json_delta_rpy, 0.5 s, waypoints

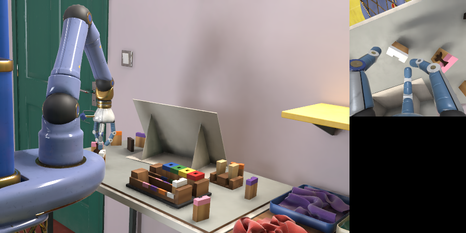R 386 200 109, -3 -3 -100, 74 68 -4, 49, tips 0 -70 147, 12 7 147, -11 7 147. Base. Camera -635 -1109 574, 73 65 -20, 68 -74 6

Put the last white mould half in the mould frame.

{"arm": {"position": {"x": -2.9, "y": -2.0, "z": -29.6}, "rotation": {"roll": 0.7, "pitch": 0.0, "yaw": 0.0}, "index": {"index_x": 0.1, "index_y": 0.0, "index_z": 0.0}, "middle": {"middle_x": 0.2, "middle_y": 0.3, "middle_z": 0.3}}, "base": {"forward": 0.0, "left": -0.2, "turn_left": 0.0}}
